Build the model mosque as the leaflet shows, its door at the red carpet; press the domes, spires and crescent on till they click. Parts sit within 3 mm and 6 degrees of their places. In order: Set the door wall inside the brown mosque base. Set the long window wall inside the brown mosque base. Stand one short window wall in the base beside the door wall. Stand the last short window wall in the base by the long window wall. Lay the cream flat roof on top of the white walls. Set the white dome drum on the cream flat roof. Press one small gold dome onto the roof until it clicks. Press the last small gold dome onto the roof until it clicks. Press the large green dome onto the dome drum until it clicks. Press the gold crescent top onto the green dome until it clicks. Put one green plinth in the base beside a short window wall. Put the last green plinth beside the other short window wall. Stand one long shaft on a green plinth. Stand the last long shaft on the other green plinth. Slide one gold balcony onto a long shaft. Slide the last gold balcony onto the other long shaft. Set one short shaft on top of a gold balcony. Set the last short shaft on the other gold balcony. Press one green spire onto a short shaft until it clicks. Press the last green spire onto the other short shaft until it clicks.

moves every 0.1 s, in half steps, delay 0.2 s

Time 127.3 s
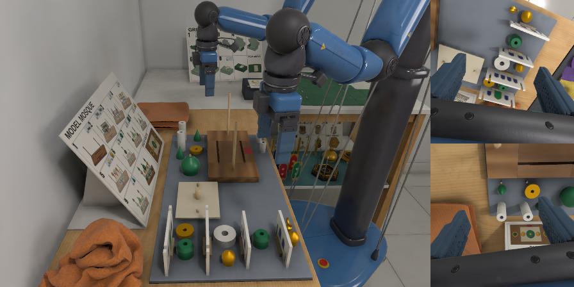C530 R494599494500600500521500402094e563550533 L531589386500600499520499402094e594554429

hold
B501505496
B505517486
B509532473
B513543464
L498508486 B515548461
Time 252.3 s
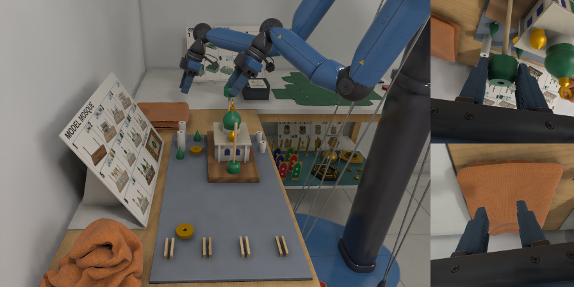C530 R470619546467594493521500402040e569568537 L514602495447583483529499404039e594573444

L500562500
L500562500
L502560501
L502560501
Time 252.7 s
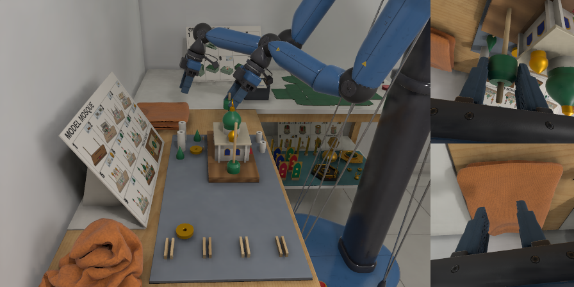C530 R470619546467594493521500402040e569568537 L514617495447583483529499404039e596574443

L500560500
L500558500
L502554501
L502546501
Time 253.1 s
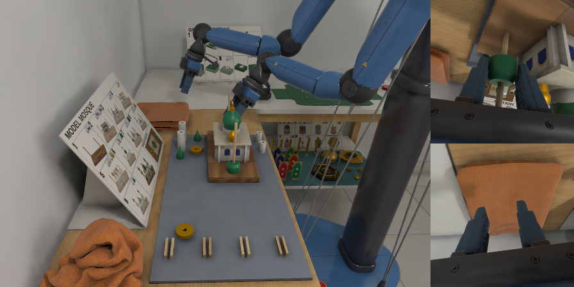C530 R470619546467594493521500402040e569568537 L514629495447583483529499404039e595574443

L502532501
L500518500500500500515
L500508500500500500513
L500504500
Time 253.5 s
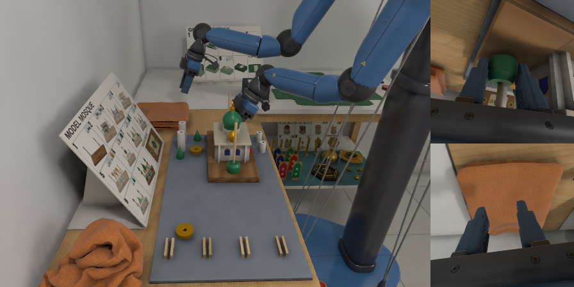C530 R470619546467594493521500402040e569568537 L514638495447583483529499404039e595573444

hold
hold
hold
hold
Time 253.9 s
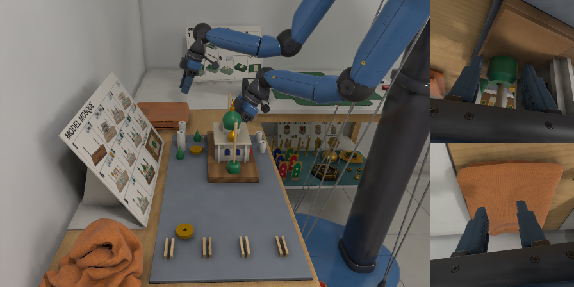C530 R470619546467594493521500402040e569568537 L514639495447583483529500404052e595573444

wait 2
L503480499
L501454498
L500426500
L499408502
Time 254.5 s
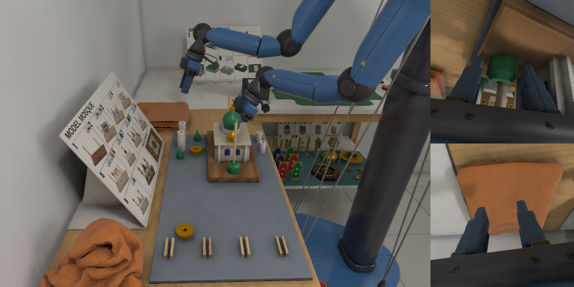C530 R470619546467594493521500402040e569568537 L514636495447583483529500404052e595574443

L504412506503504497500
L512426508506508494491
L526454511513512487500
L537478515518516483500
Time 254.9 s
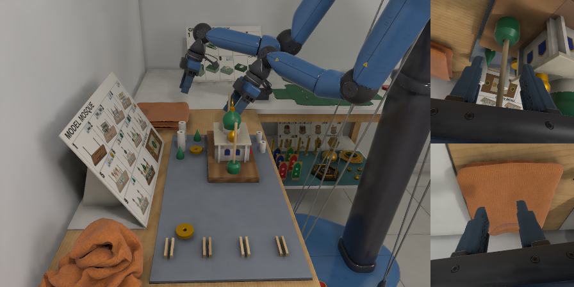C530 R470619546467594493521500402040e569568537 L515617496448584486527501404052e596574442

L544490515522518480500
L543490517522518480500
L536488512518514483500
L521482505513510486500
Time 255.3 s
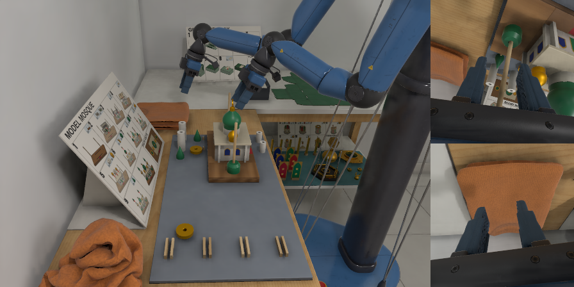C530 R470619546467594493521500402040e569568537 L523612499459591504516512402043e600576437

L496460492
L470436477498498499500
L452424467491492503500
L439426462487490506500
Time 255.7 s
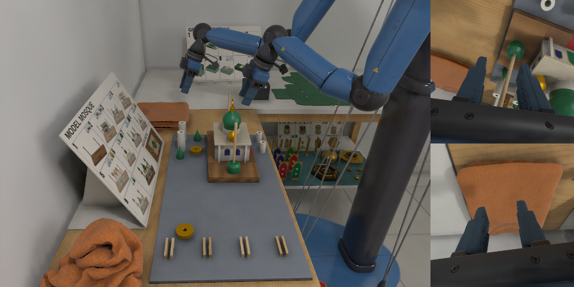C530 R470619546467594493521500402040e569568537 L524603498466593513512518402043e598575437

L424458462487488508500
L416498461487488506500
L413532464489488502500
L414552467491488501500
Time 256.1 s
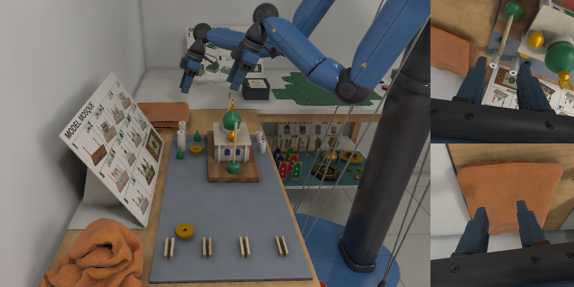C530 R470619546467594493521500402040e569568537 L508594490461592502519510402043e588572442

L418562468493490502500
L419562471493490502500
L419562471492490504500
L421562471492490504500
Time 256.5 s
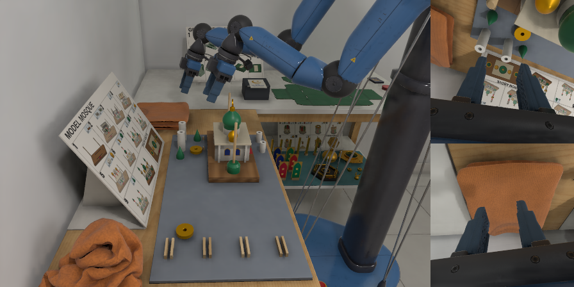C530 R470619546467594493521500402040e569568537 L492605483461592494526504404043e578569444

L434564476492490506500
L448562480493490508500
L468548487497492509500
L485530495497494508500
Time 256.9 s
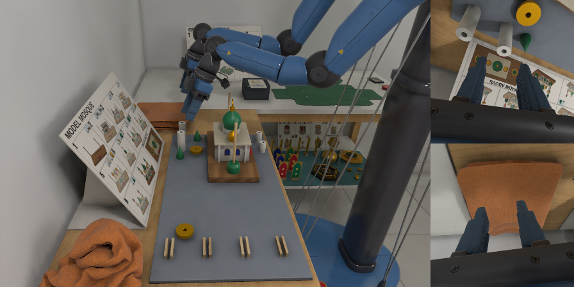C530 R470619546467594493521500402040e569568537 L474621477459590484535499406043e568563447

L496516499
hold
hold
hold
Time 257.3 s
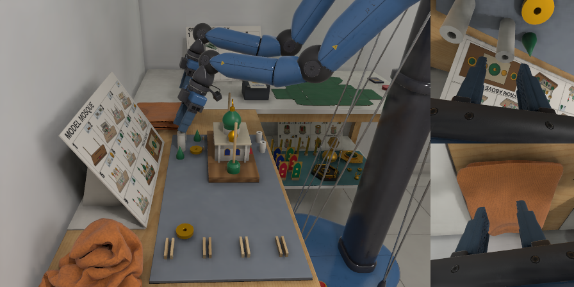C530 R470619546467594493521500402040e569568537 L472625476457588482537499407043e567562448

L498510499
L498522499
L499528497
L501530498502500501500
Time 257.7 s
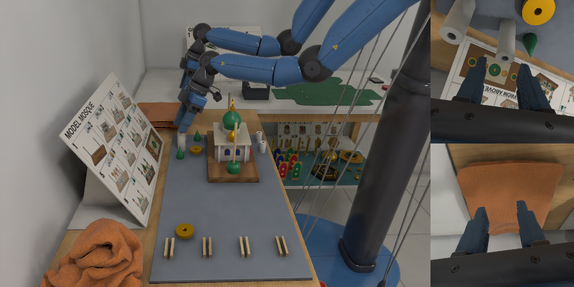C530 R470619546467594493521500402040e569568537 L472627476457588482537499407043e566561448

L500522500
L500512500500500500460
L500506500500500500460
L502504501500500500460
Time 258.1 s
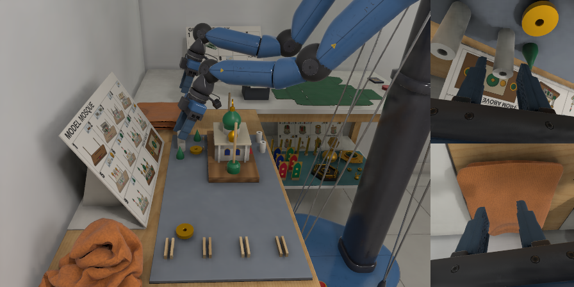C530 R470619546467594493521500402040e569568537 L472632476457588482537499407043e565561449

hold
hold
L500500500500500500470
hold
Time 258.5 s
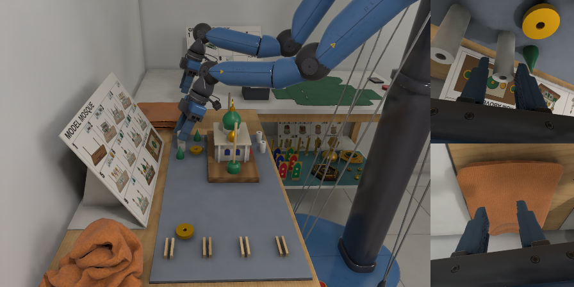C530 R470619546467594493521500402040e569568537 L472633476457588482537499407024e565561449

hold
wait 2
L501482498
L503462497
L515440488502502494500
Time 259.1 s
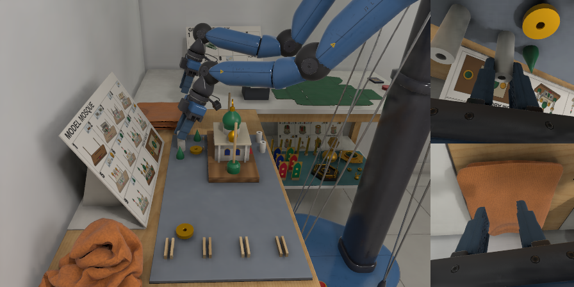C530 R470619546467594493521500402040e569568537 L472631476457588482537499407023e566561448

L531426477504506489500
L548428463506510481500
L560438453508512475500
L563442450508514477500
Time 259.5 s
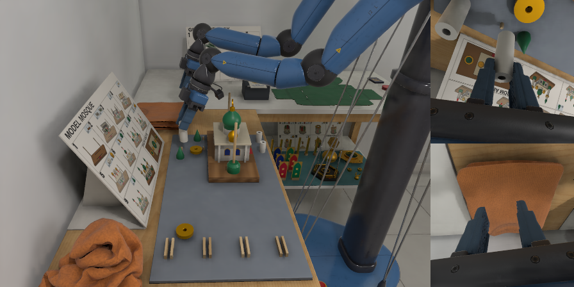C530 R470619546467594493521500402040e569568537 L477619472461591486534500406023e572566443

L563442450505514479500
L563440450503514486500
L562440447500514494500
L560440446497514501500
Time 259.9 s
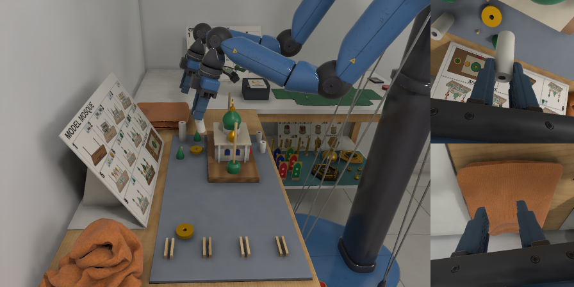C530 R470619546467594493521500402040e569568537 L490605461475597494524500403023e579570436

L558440446497514509500
L556440447496514518500
L553440448497514522500
L547444455497512522500
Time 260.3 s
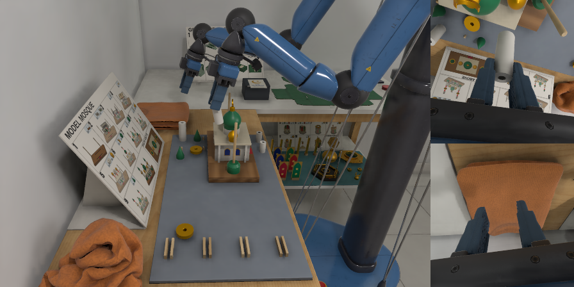C530 R470619546467594493521500402040e569568537 L503592450470595496513500401023e590575430

L541454461497510520500
L528478474499506515500
L514500484499502508500
L504514493
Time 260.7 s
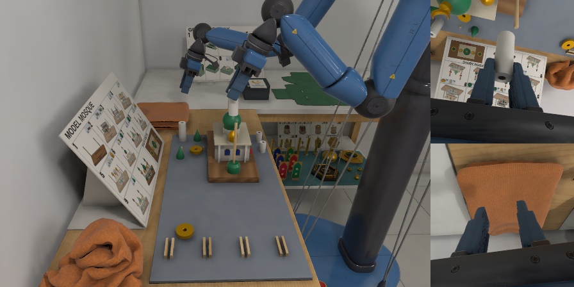C530 R470619546467594493521500402040e569568537 L513581441455589498504500400023e603577425

L501518498
L500514500
hold
L502500501
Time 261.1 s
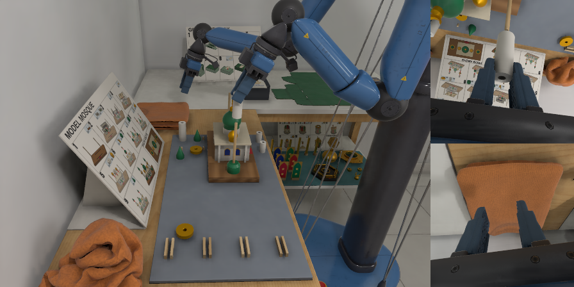C530 R470619546467594493521500402040e569568537 L514584439453588498504500400023e607577424

hold
L500500500
L500510500500502500500
L500520500
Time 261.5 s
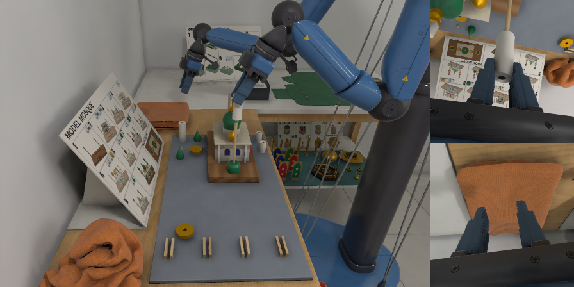C530 R470619546467594493521500402040e569568537 L514584439453588498504500400023e607577424

L500524500
L500522500
L500512500
hold
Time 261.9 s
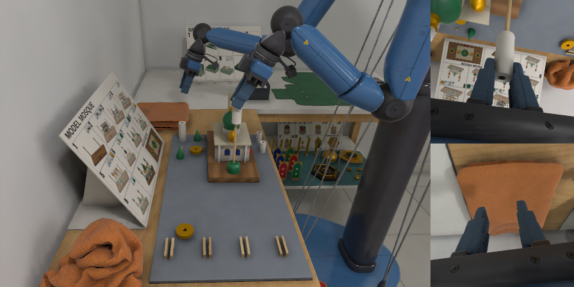C530 R470619546467594493521500402040e569568537 L514589439453588499503500400023e609577424

hold
L500514500
L500530500
L501544498
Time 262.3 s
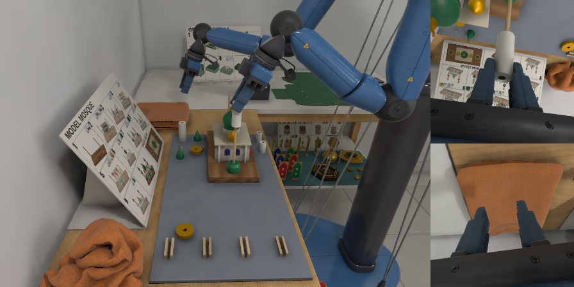C530 R470619546467594493521500402040e569568537 L514591439453588499503500400023e610577424

L501554498
L500560500
L500560500
L502560501
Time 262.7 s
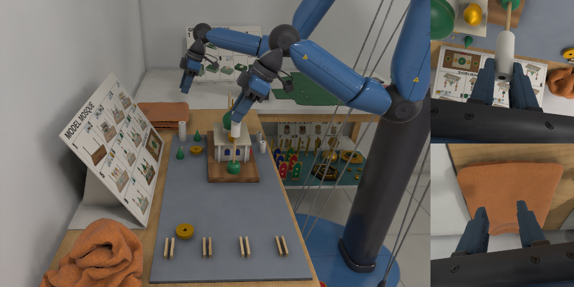C530 R470619546467594493521500402040e569568537 L514601439453588499503500400023e615577422

L502560501
L502554501
L500544500
L500530500
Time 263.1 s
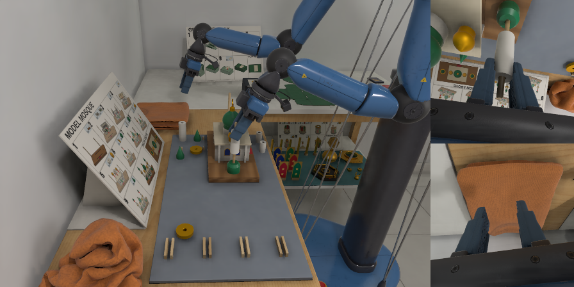C530 R470619546467594493521500402040e569568537 L514614439453588498503500400023e619577422

L502518501500500500515
L502510501
L500504500
hold
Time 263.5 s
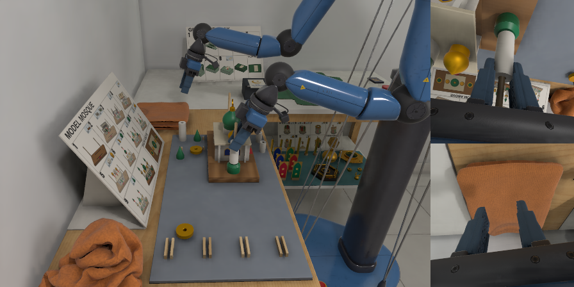C530 R470619546467594493521500402040e569568537 L514620439453588498503500400023e619577421

hold
hold
hold
hold
